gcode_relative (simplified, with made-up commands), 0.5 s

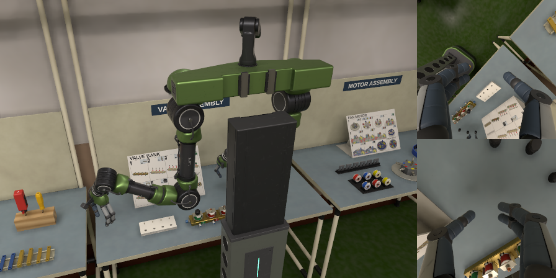R 536 -112 926, 9 -9 -99, -57 -82 2, 40, tips 0 -29 145, 12 28 146, -12 28 147. L 123 582 1137, 0 0 -100, 82 57 0, 60, tips 0 39 145, 12 -38 146, -12 -38 147. Base. Camera -1059 483 2111, 84 -26 -48, -30 -95 0

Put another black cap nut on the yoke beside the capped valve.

T1 G91 G1 X77.5 Y-86.8 Z-28.2 A-0.6 B-3.1 C-11.2 S39.9
T2 G91 G1 X0.0 Y0.0 Z0.0 A0.0 B0.0 C0.0 S60.3
